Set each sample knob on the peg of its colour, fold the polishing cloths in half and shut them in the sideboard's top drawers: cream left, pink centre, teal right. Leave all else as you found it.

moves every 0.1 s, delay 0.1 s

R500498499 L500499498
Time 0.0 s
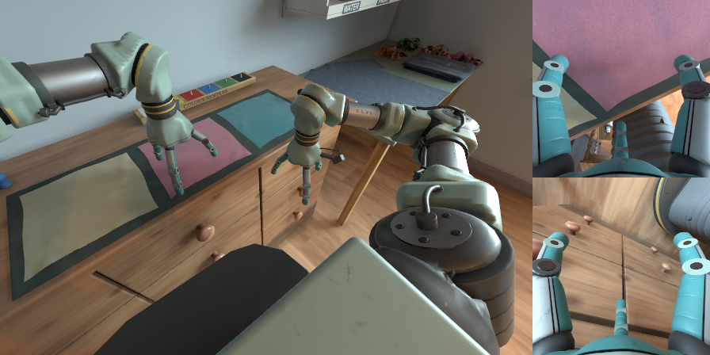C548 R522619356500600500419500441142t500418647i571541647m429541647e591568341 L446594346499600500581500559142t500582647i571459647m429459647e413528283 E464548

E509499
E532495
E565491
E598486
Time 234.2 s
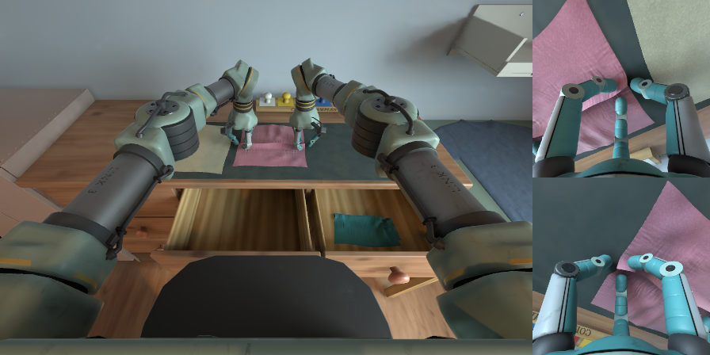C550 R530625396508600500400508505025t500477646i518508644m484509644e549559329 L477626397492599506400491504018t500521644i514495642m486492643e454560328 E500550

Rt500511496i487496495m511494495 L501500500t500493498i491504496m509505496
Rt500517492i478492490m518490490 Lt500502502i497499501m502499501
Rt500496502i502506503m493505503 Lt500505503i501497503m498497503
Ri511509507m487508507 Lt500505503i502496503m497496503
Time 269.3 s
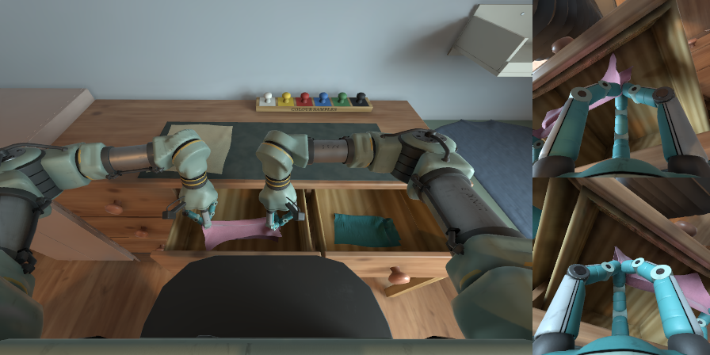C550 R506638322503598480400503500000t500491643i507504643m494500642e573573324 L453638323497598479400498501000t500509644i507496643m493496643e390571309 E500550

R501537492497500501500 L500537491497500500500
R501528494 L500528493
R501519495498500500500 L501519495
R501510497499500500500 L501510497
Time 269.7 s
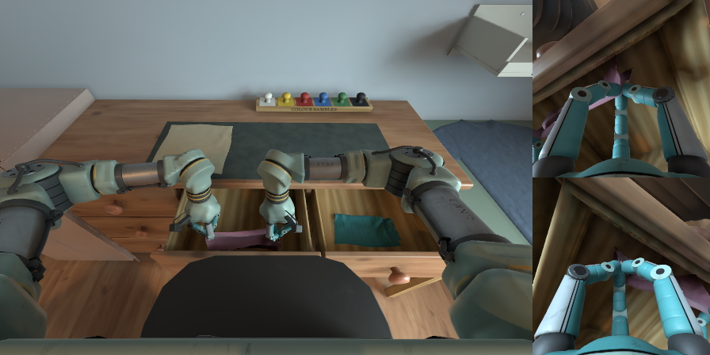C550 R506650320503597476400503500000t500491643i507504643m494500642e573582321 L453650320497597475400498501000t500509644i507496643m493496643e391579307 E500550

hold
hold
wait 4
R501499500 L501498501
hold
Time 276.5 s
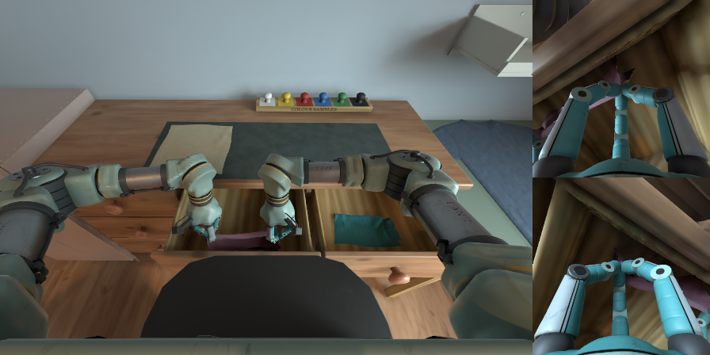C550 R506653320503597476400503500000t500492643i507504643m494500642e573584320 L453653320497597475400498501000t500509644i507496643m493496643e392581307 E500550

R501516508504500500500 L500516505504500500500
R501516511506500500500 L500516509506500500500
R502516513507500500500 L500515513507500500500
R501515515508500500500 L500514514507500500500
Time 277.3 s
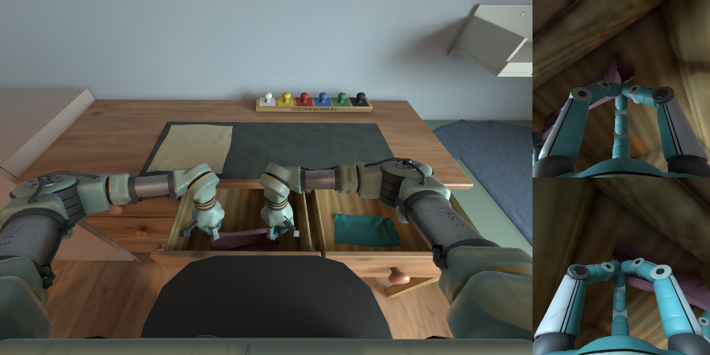C550 R506663328503599487400503500000t500491643i507504643m494500642e571589319 L453664327497599485400497501000t500509644i507496643m493496643e394587306 E500550

R500515515508500500500 L500514515508500500500
R500515515508500500500 L500514515507500500500
R500514515508500500500 L501515516507500500500
R501514515508500500500 L501515516508500500500
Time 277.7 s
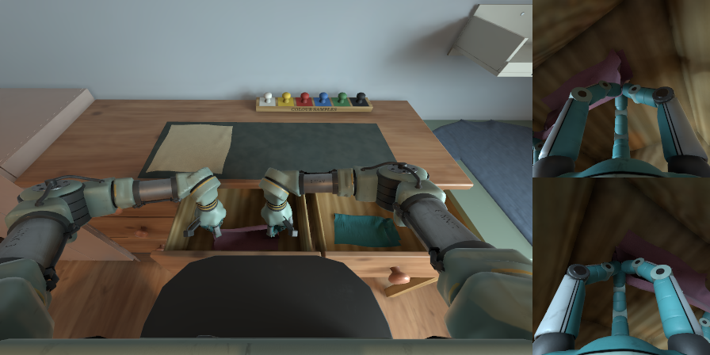C550 R506669333503600495400503501000t500491643i507504643m494500642e570591318 L453669333497600493400497501000t500509644i507496643m493496643e395589306 E500550

R501514515509500500500 L501514515509500500500
R501514515510500500500 L501513515510500500500
R501513515510500500500 L501513514511500500500
R501513514510500500500 L501513514511500500500
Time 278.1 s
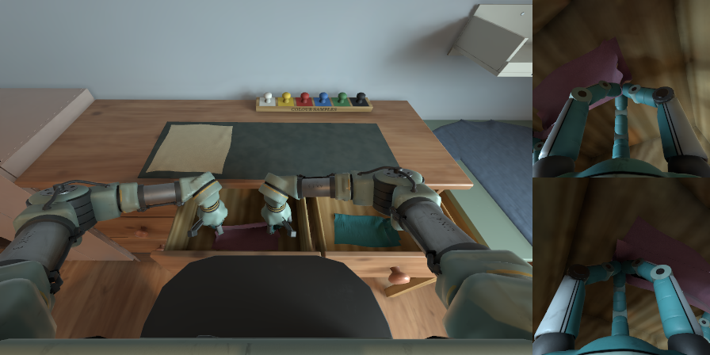C550 R506674339504600504400504501000t500491643i507504643m494500642e569593317 L453674338497600502400497501000t500509644i507496643m493496643e397592305 E500550

R501513514511500500500 L501513514511500500500
R500513514511500500500 L500513515510500500500
R500513514511500500500 L500513515510500500500
R500513514510500500500 L500513515511500500500
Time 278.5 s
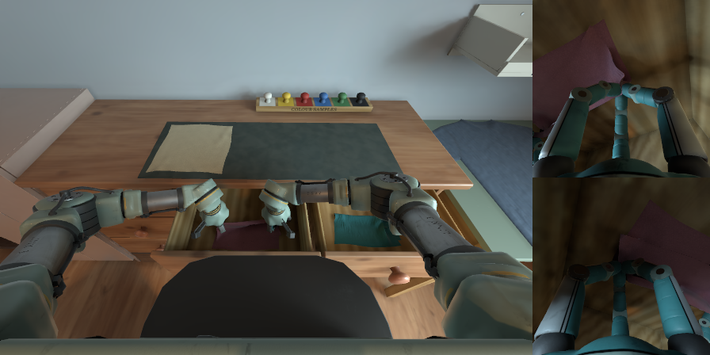C550 R506678344504599516400504501000t500491643i507504643m494500642e568596316 L454679343497599514400497500000t500509644i507496643m493496643e398596303 E500550

R500513514510500500500 L501513514511500500500e506510497
R501512514510500500500 L501512513510500500500e506508498
R501510512509500500500 L501510511508500500500e506505500
R501508509507500500500 L501508508506500500500e505503501
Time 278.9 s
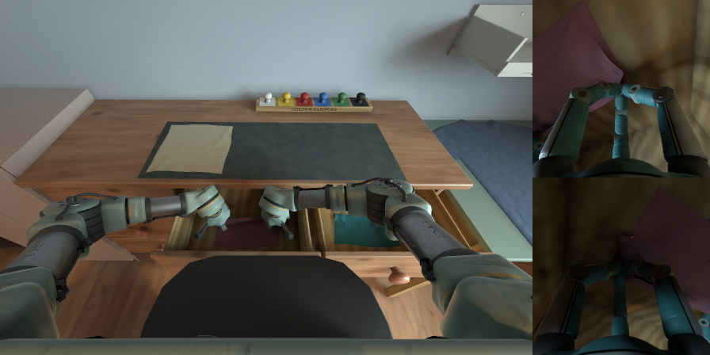C550 R506683349504596526400504502000t500491643i507504643m494500642e567600314 L453683349497597525400497500000t500509644i507496643m493496643e399599302 E500550

R501505506505500500500 L500505505505500500500e504500503
hold
L500500501
hold
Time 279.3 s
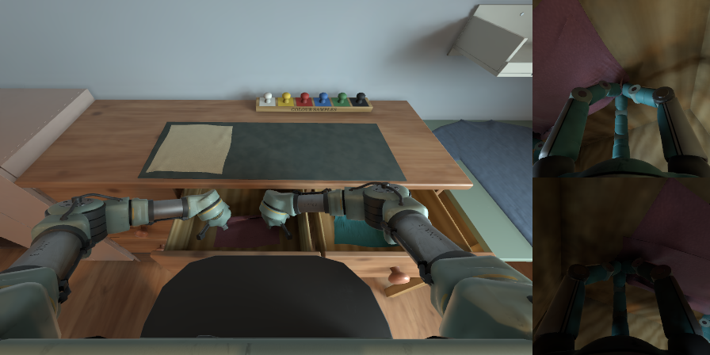C550 R506685352504595532400504502000t500491643i507504643m494500642e566602313 L454686351497595531400497500000t500509644i507496643m493496643e400599302 E500550

hold
Rt500512493i482490488m516494490
R501498499t500510494i484491489m514495491
R501496499t500506497i489494494m509498496
R502494499t500497501i500500499m498504502
R503492499t500486503i512507503m487511504
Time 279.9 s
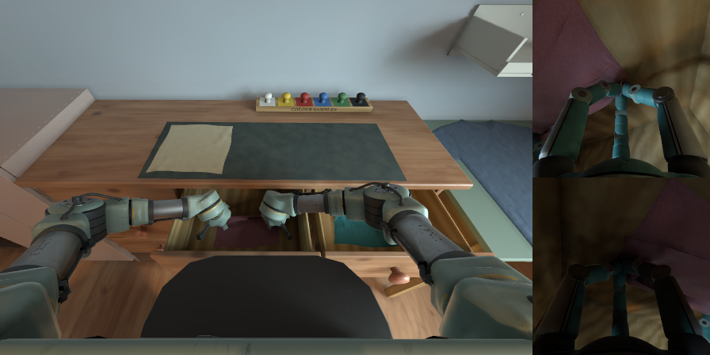C550 R507685352504594533400504502000t500491644i508504644m494500642e566602313 L454686352497595531400497500000t500509644i507496643m493496643e400599302 E500550

R504491499t500490503i509505503m490510504
R503489498499500500500t500485502i515509503m485511503
R501487497498500500500t500492500i509505501m491506501e502490506
R499484495496500500500t500494500
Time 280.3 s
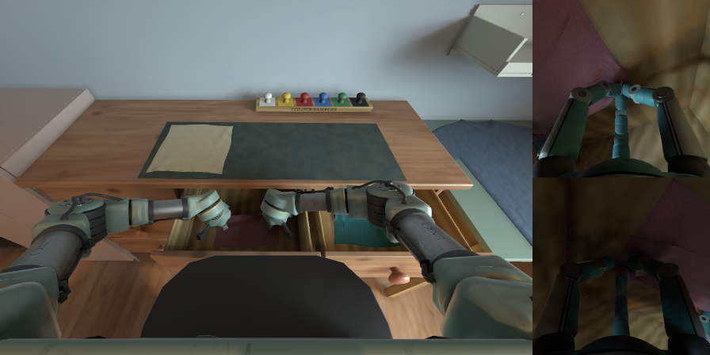C550 R507683352504594533400504502025t500479647i518510647m483510646e568600314 L454686352497595531400497500000t500509644i507496643m493496643e400599302 E500550

R498483493495500500500m498501500
R497482491494500500500
R496482489494500500500
R496485490495500500500
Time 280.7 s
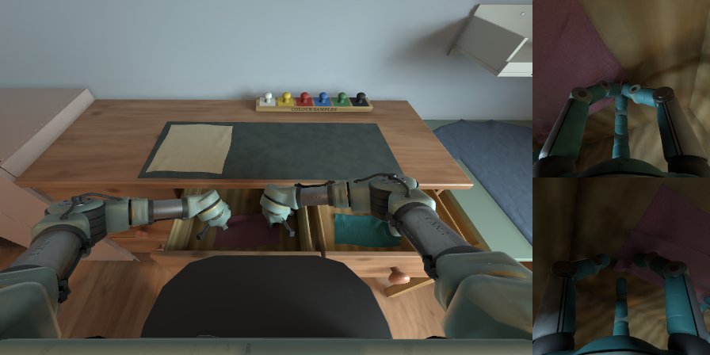C550 R507678350504596528400504502038t500473647i523513647m477514646e568596316 L454685352497595531400497500000t500509644i507496643m493496643e400599302 E500550

R496489492496500500500
R497494494
hold
R500498498
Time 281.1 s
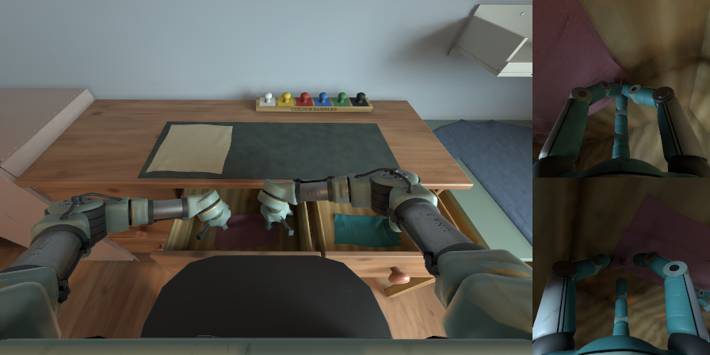C550 R506674347504597523400504502038t500473647i524514647m477514646e568594317 L453685352497595531400497500000t500509644i507496643m493496643e400599302 E500550

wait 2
R501500500
R500502501499500500500
R500506502498500500500
R499509503496500500500
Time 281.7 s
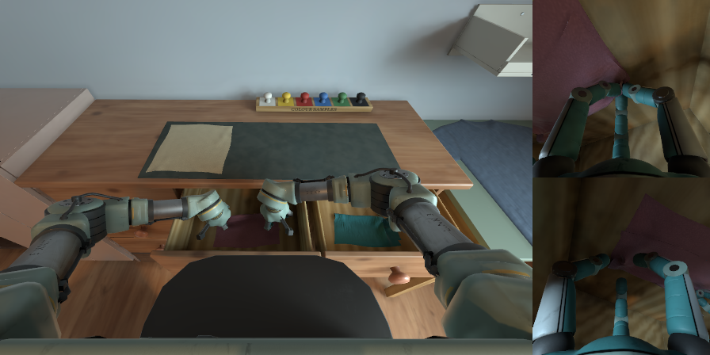C550 R505674347504597523400504502038t500473647i524514647m477514646e568594317 L453685352497595531400497500000t500509644i507496643m493496643e400599302 E500550

R500513504496500500500
R500515504496500499500
R501515503497500499500
R501514502498500500500
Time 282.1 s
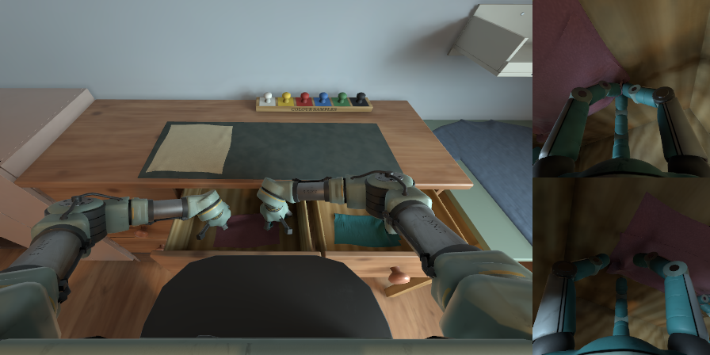C550 R505679348505598518400504502038t500473647i524514647m477514646e566596316 L454685352497595531400497500000t500509644i507496643m493496643e400599302 E500550

R501511501498500500500
R501507500
hold
hold
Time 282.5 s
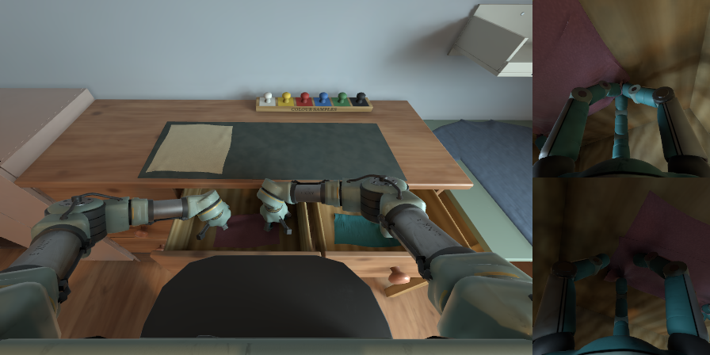C550 R505683349505599516400505502038t500473647i524514647m477514646e563598315 L454685352497595531400497500000t500509644i507496643m493496643e400599302 E500550

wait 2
R501500499
R501501499
R501502500
hold
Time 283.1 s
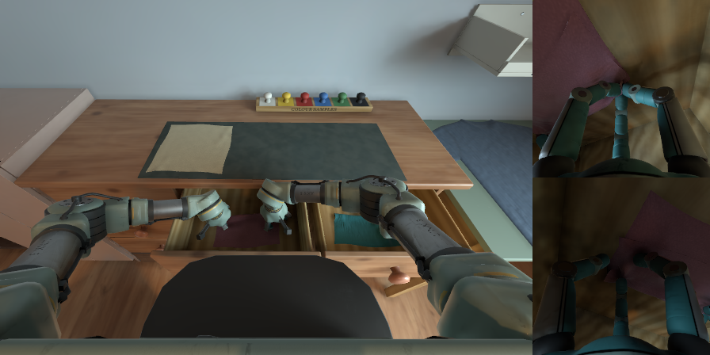C550 R505684349505599516400505502038t500473647i524514647m477514646e563599315 L454685352497595531400497500000t500509644i507496643m493496643e400599302 E500550

R500501500
hold
R500500499
hold
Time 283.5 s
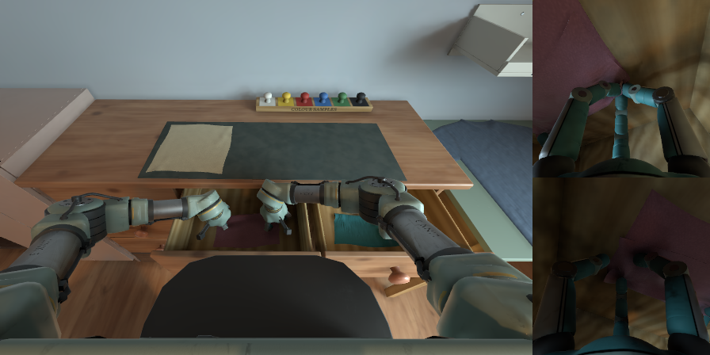C550 R505684350505599516400505502038t500473647i524514647m477514646e563599315 L454685352497595531400497500000t500509644i507496643m493496643e400599302 E500550

R501500498
R501500497
R501500495
R501500494
R501500493
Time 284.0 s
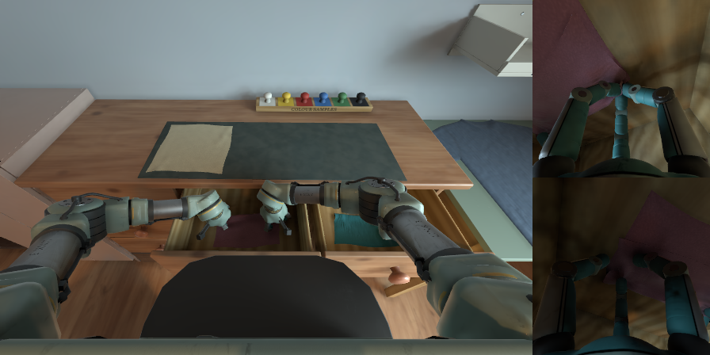C550 R505685349505599516400505502038t500473647i523513646m477514646e563599315 L454685352497595531400497500000t500509644i507496643m493496643e400599302 E500550

R501500492
R501500491
R500500491i502501501
R500500491
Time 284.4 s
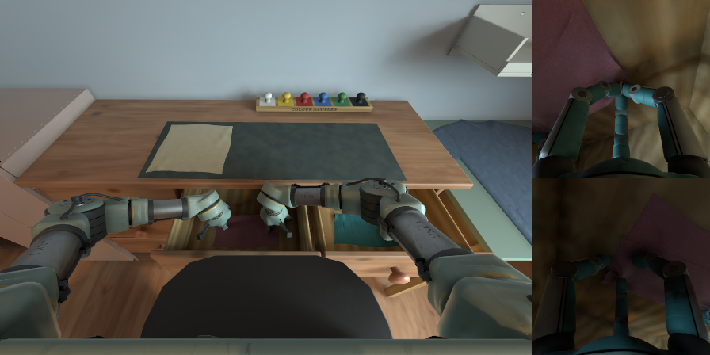C550 R505685347505599516400505502037t500473647i522513646m477514646e564600315 L454685352497595531400497500000t500509644i507496643m493496643e400599302 E500550

R500500491i503501501
R501500492i504501501
R501500494i505501502
R501500496
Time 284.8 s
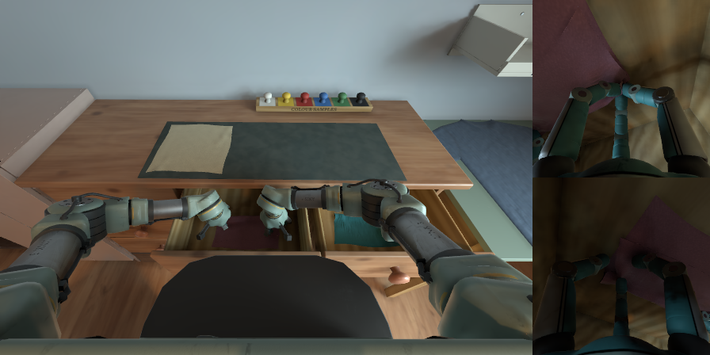C550 R505685345505599516400505502036t500473647i521513646m477514646e565600314 L454685352497595531400497500000t500509644i507496643m493496643e400599302 E500550

Ri506502502
hold
Ri507502502
hold
Ri507502502
Ri508502502
R500499498i508502503
hold
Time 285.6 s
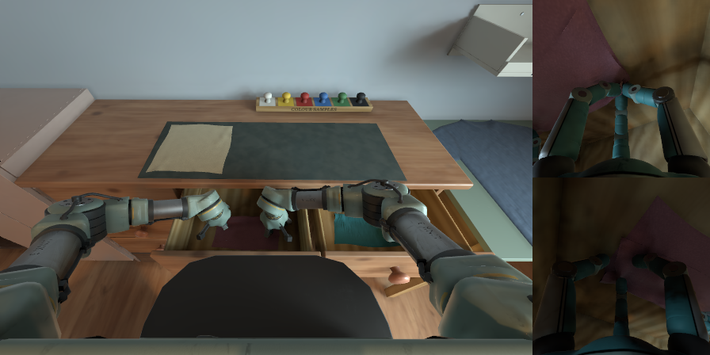C550 R505685344505599516400505502037t500473647i522513646m477514646e565600314 L454685352497595531400497500000t500509644i507496643m493496643e400599302 E500550

R500498499i508502503
hold
hold
hold
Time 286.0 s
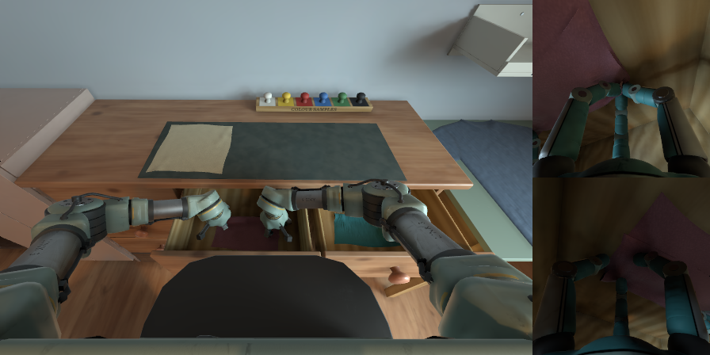C550 R505684344505599516400505502038t500473647i525513647m477514646e565600314 L454685352497595531400497500000t500509644i507496643m493496643e400599302 E500550

Ri505502501
hold
hold
Ri504502501
Ri503502501
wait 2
R500498499i502502501
R500497499
hold
Ri501501500
hold
Ri499499499
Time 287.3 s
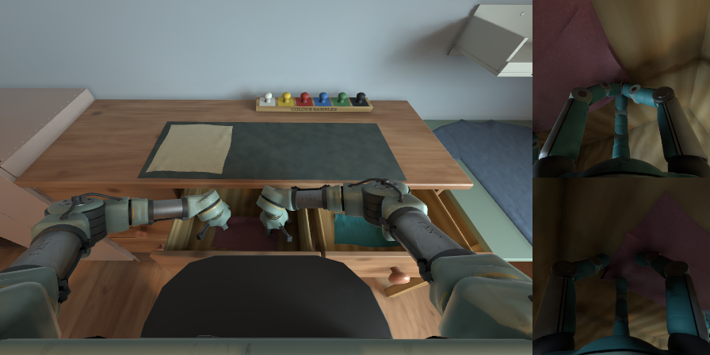C550 R505684344505599516400505502039t500473647i525514647m477514646e565600314 L454685352497595531400497500000t500509644i507496643m493496643e400599302 E500550

Ri498499499
Ri498499499
Ri498499500
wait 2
R501499498
hold
R501500496
R501499495
R500499495
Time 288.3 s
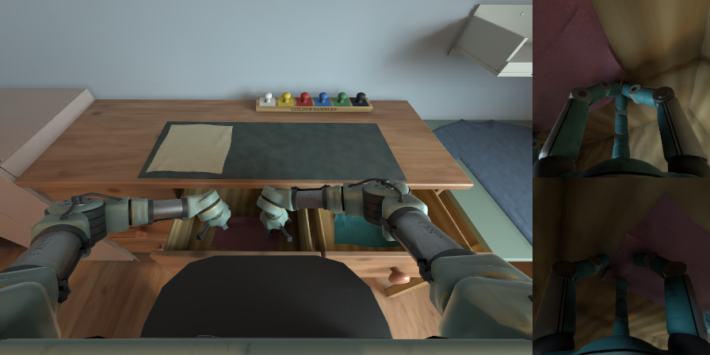C550 R505684343505599516400505502038t500473647i523514647m477514646e565600314 L454685352497595531400497500000t500509644i507496643m493496643e400599302 E500550

R500499495
R500499495
R500499494
R501499495
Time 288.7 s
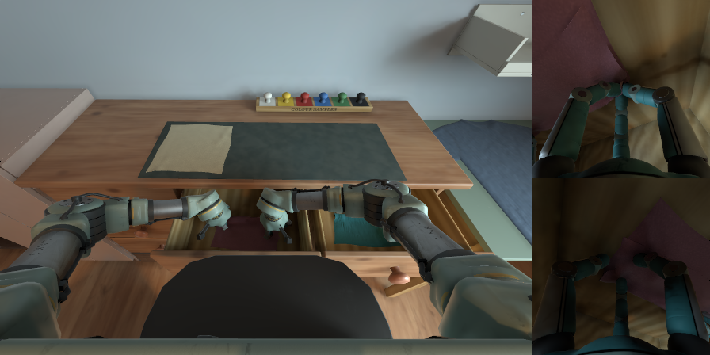C550 R505684342505599516400505502038t500473647i523514647m477514646e566600314 L453685352497595531400497500000t500509644i507496643m493496643e400599302 E500550

R501499495
R501499495
R501498495
R500498495
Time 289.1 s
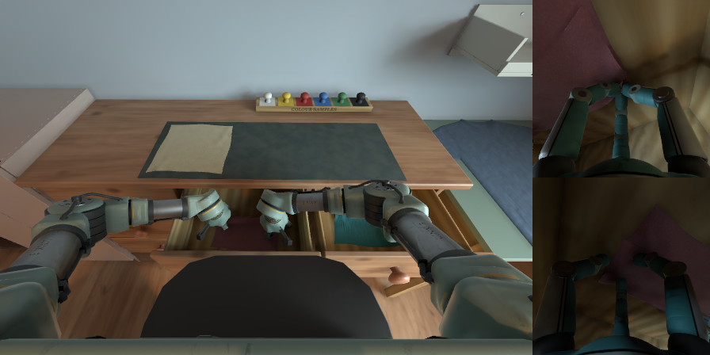C550 R505684340505599516400505502038t500473647i523514647m477514646e566600314 L454685352497595531400497500000t500509644i507496643m493496643e400599302 E500550

R500499495
hold
hold
hold
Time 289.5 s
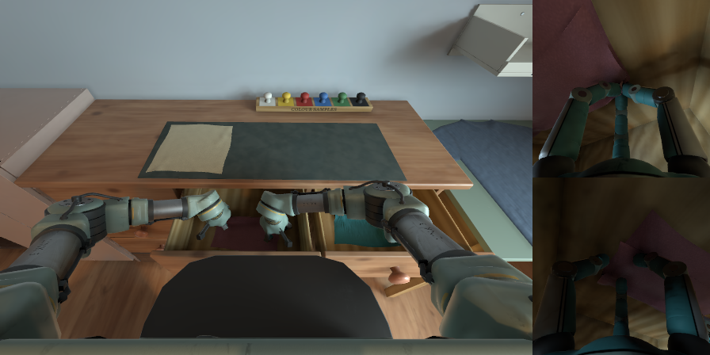C550 R505684339505599516400505502038t500473647i523514647m477514646e566601314 L454685352497595531400497500000t500509644i507496643m493496643e400599302 E500550

R501498499
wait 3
R500497499500498500500
R498496499500496500500m499500500
R495493498500492500500
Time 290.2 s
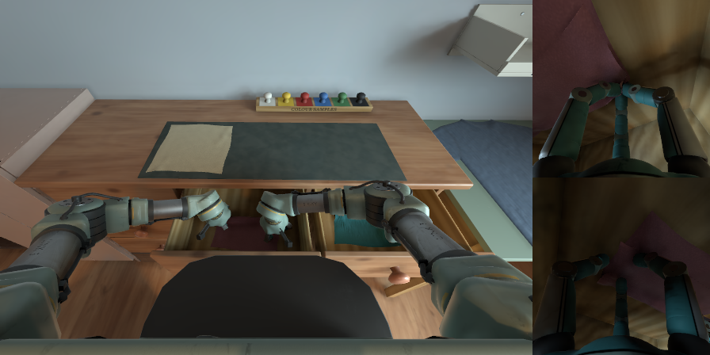C550 R505684339505599516400505501038t500473647i523514647m477514646e566600314 L454685352497595531400497500000t500509644i507496643m493496643e400599302 E500550

R492490497499489499500t500499500i501500500
R490488496499485498500
R489487496498481498500
R491489496498478498500
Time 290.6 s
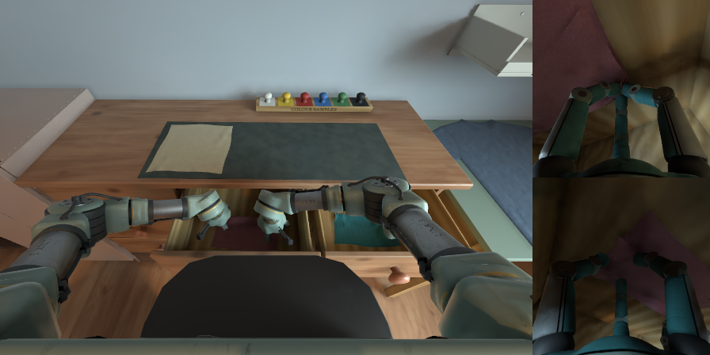C550 R503681338504599515401506488039t500472647i524514647m476514646e565598315 L453685352497595531400497500000t500509644i507496643m493496643e400599302 E500550

R493492496498477498500t500499500i501501500m499501500
R495495497498476498500
R496496497498476497500
R497497497498476497500
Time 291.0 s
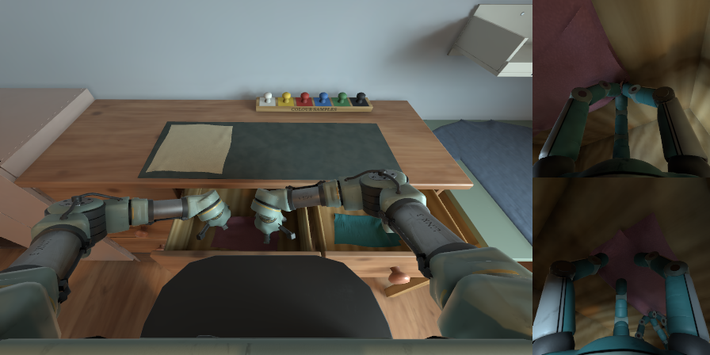C550 R500679337503599514408508463041t500471647i525514647m475514646e563595317 L454685352497595531400497500000t500509644i507496643m493496643e400599302 E500550

R497497496498476497500m499500500
R497497496498476498500
R497497496498476498500
R497497496498476498500e493488506
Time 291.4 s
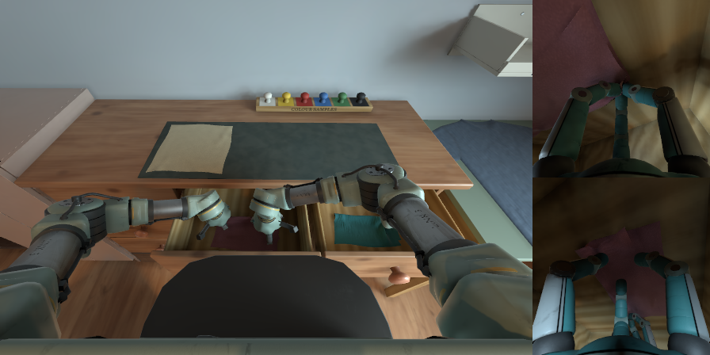C550 R499679336502599512421510439042t500471647i525514647m475515647e562592319 L454685352497595531400497500000t500509644i507496643m493496643e400599302 E500550

R498497497498476498500t500499500i501501500e493488506
R499498496498476498500
R500498496498476497500t500499500m499501500
R501499495498476497500t500499500
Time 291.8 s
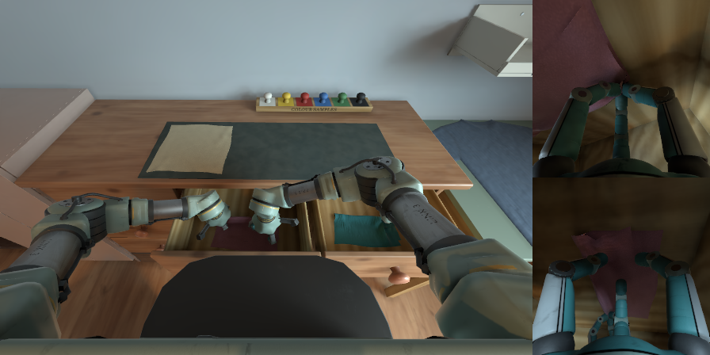C550 R498678335502599511441510420043t500470647i526515647m474515647e560588321 L454686352497595531400497500000t500509644i507496643m493496643e400599302 E500550

R502499495498476497500t500499500i501500500
R504499495498476498500
R505500495498476498500t500499500m499500500
R507500495498476498500
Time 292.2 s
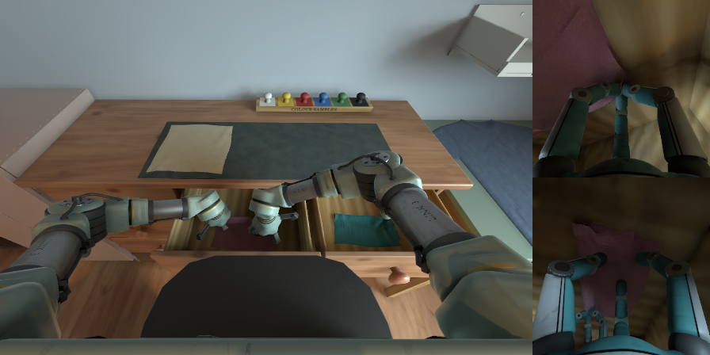C550 R498679333502600509465509407045t500469647i527515647m474515647e559586322 L454686352497595531400497500000t500509644i507496643m493496643e400599302 E500550

R508501495498476498500t500499500i501501500
R508501495499476498500m499501500
R508501495498476497500t500499500
R508501494498476497500
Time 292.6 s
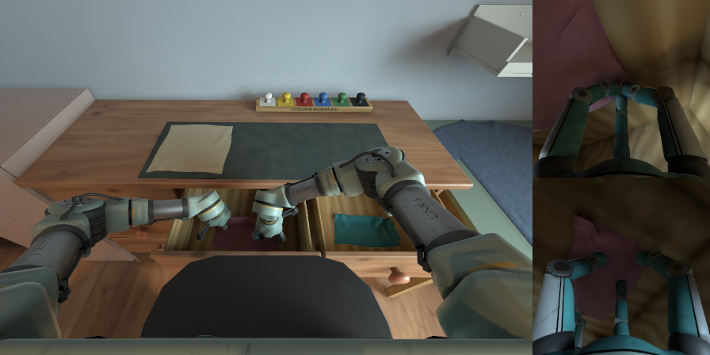C550 R501679332502600508491508401047t500468647i527516647m472516647e559584323 L454686352497595531400497500000t500509644i507496643m493496643e400599302 E500550

R507501494498476497500t500499500i501500500
R507501495498476498500
R507502495498477498500
R508503495498477498500
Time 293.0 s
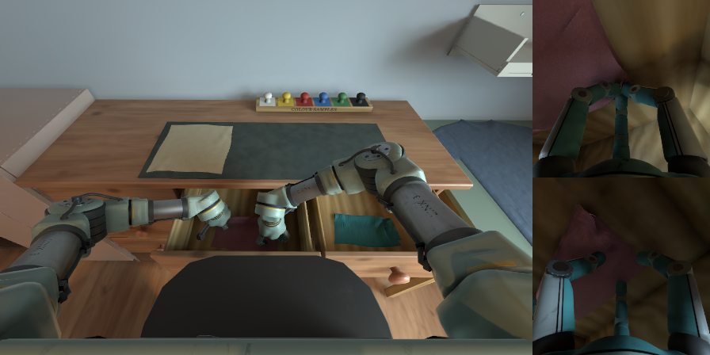C550 R503680330503600506518505402049t500467647i528516647m472516647e559581324 L454686352497595531400497500000t500509644i507496643m493496643e400599302 E500550

R509506495498478498500
R509508495499480498500
R509510496499484498500
R507509497499488499500
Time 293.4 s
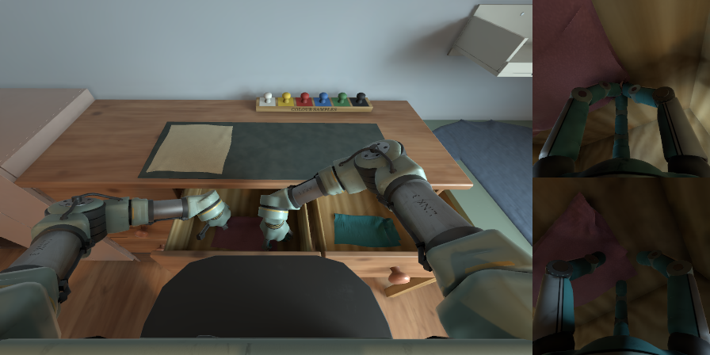C550 R506682329505600505541503409049t500467647i528516647m472516647e559580324 L454686352497595531400497500000t500509644i507496643m493496643e400599302 E500550

R506507498499492499500
hold
hold
hold
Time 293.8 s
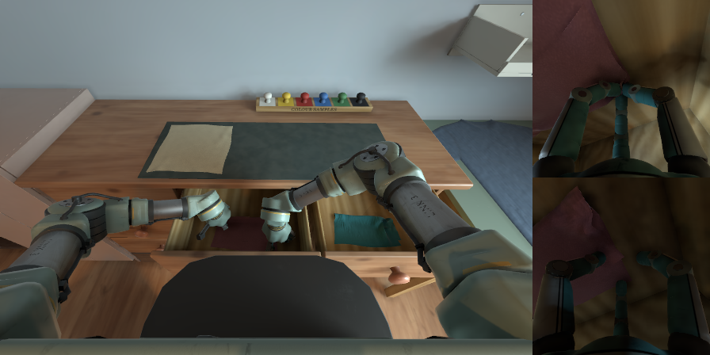C550 R508685328505600505549501413049t500467647i528516647m472516647e559581324 L454686352497595531400497500000t500509644i507496643m493496643e400599302 E500550

hold
R500500499
R500501499
R501502499
hold
R501501499
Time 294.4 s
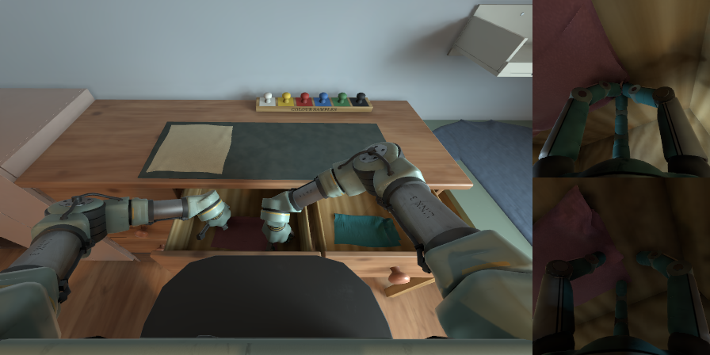C550 R507685328505600504549501413049t500467647i528516647m472516646e559582324 L454685352497595531400497500000t500509644i507496643m493496643e400599302 E500550

Rm499500500
R501501499
hold
R501501499501500500500
Rm499500501
hold
Rm498501502
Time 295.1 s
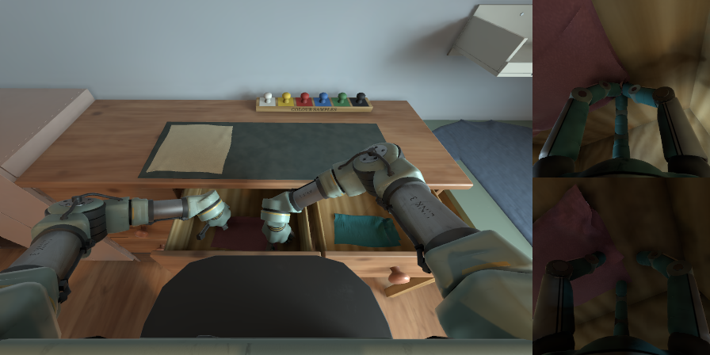C550 R507686328505600505549502413048t500467647i528516647m473516646e559582324 L454686352497595531400497500000t500509644i507496643m493496643e400599303 E500550

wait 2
R501502500499500500500m497501502
Rt500501500i498499499m499500501
R501502499t500502500
R501502498t500503500i497499500m502498501
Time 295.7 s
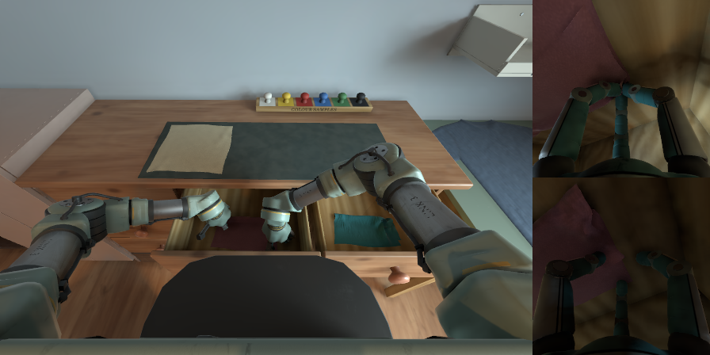C550 R507686328504600503549501413048t500468647i527516647m473517646e559582324 L454686352497595531400497500000t500509644i507496643m493496643e400599303 E500550

R501502497t500505498i493496498m506495498
R500502496t500503500i498499500m502498500
R500501496t500504499i496498499m504497499
R499500496t500510497i488493495m511493496
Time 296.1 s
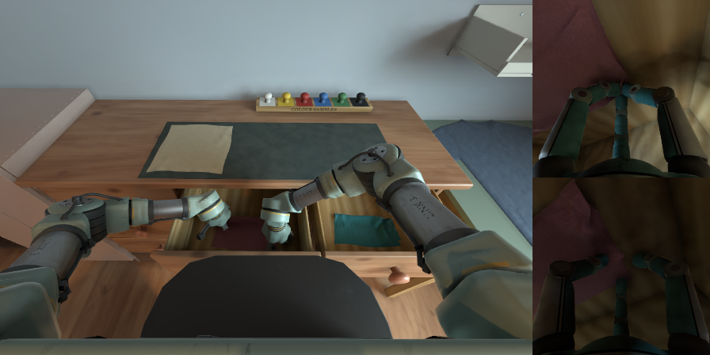C550 R507686328504600503549501413038t500472646i523513646m477513645e559582323 L454686352497595531400497500000t500509644i507496643m493496643e400599302 E500550

R499500496501500499500t500519493i478487489m521488490e493498501
R499500496t500519492i477487487m522487488e494498501
R499499497t500514494i484491491m516491491
R499499496501500500500t500490507i512508509m488508509
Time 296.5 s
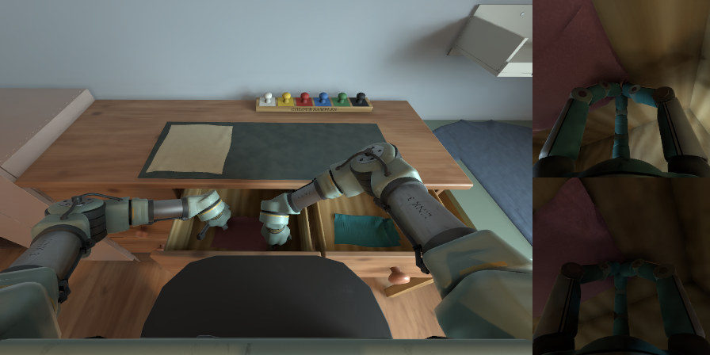C550 R507686327505600504549501413000t500490640i506502637m494502638e557582323 L454686352497595531400497500000t500509644i507496643m493496643e400599302 E500550

R499499496t500491506i508506507m493506507
Rt500490505i512508507m489508507
R500499497t500494502
Rm494504503
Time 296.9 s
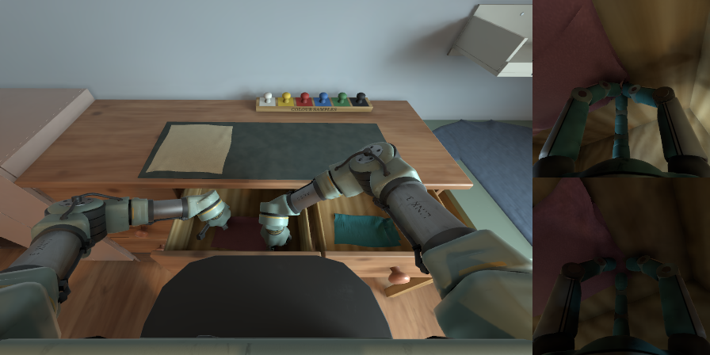C550 R506686326505600505549502413018t500483645i515509645m486508645e557582324 L454685352497595531400497500000t500509644i507496643m493496643e400599302 E500550

Rt500495501m494504503
Rt500496501m493504503
Rm493504503
Rm492504503
Rm492505503
hold
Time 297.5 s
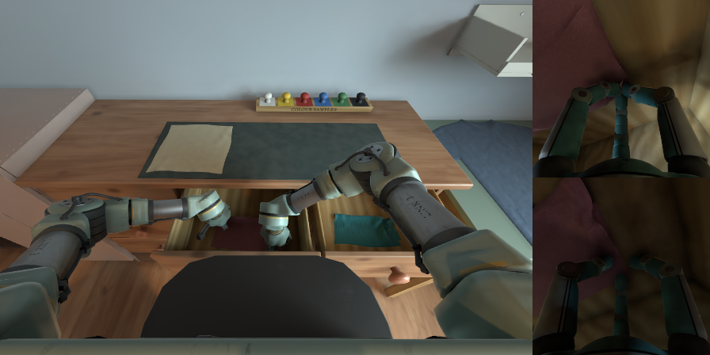C550 R506686326505600505549502413025t500478646i518510646m484509645e557582324 L454685352497595531400497500000t500509644i507496643m493496643e400599302 E500550

Rt500502500i497498499m500500501
Rt500507498i492495497m507496498
Rt500511495i487493493m512493494
R501499499t500509496i490494495m510494495
R500495499501501500500t500504499i495498498m505497498
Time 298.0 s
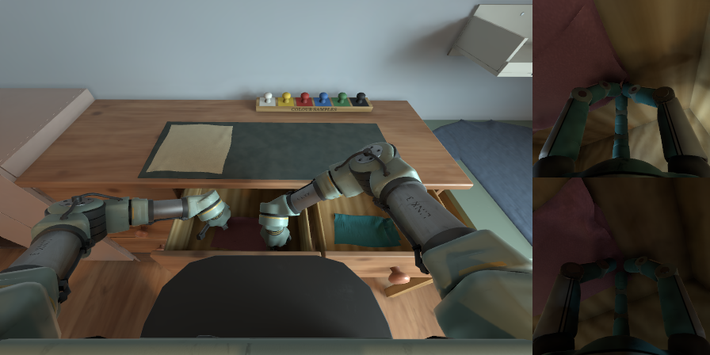C550 R506686326505600505549502413007t500486643i509505642m492505642e557582324 L454685352497595531400497500000t500509644i507496643m493496643e400599302 E500550

R500491500501502500500t500496502i504502502m496503502
R500488500500503501500t500490504i511507505m488507505
R501487500500504501500t500489503i513508505m487508505
R500487502499507501500t500489502i512507503m487508503
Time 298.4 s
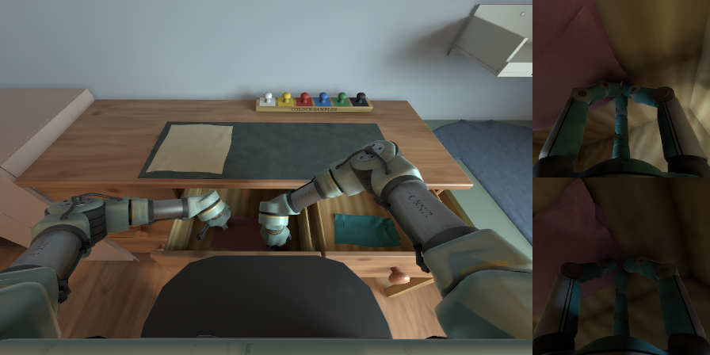C550 R506684326505600505547502412017t500481645i514508644m487508644e557581324 L454685352497595531400497500000t500509644i507496643m493496643e400599302 E500550

R499490504499512501500i508505501
R498492507499516502500t500494500i507504500m493504500
R498495508499519502500t500494500i506503500m494503500
R498496509499520503500t500493500i506504500m493504500
